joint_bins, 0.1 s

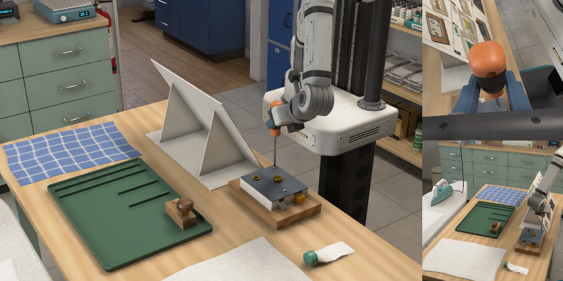R joints -51 29 116 -24 83 -15, 332 190 210, -10 -78 -62, -99 16 -3, 32. Torso joints 609. Base. Camera 1240 1314 933, -46 -75 -47, -84 54 -2

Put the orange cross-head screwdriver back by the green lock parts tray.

133 130 124 135 132 131 3 128 128 128 128
